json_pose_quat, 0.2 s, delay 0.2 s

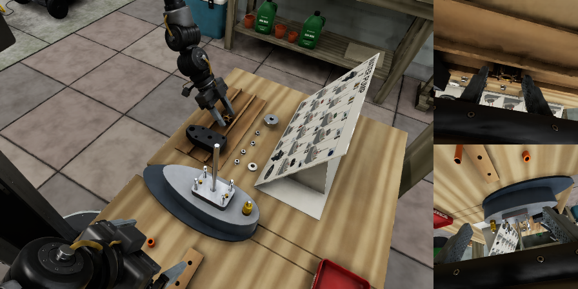R 469 -9 992, 17 56 -81, -96 29 0, 110. L 446 498 827, 61 -11 -78, 17 98 0, 53. Base. Camera 602 -128 1468, -18 61 -77, 94 34 5
{"right": {"position": [0.469, -0.009, 0.992], "rotation": [0.249, -0.565, 0.765, 0.185], "gripper": 0.110}, "left": {"position": [0.446, 0.498, 0.827], "rotation": [0.327, 0.082, 0.941, -0.029], "gripper": 0.053}, "base": [0.000, 0.000, 0.000]}

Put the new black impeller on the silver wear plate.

{"left": {"position": [0.446, 0.499, 0.838]}}
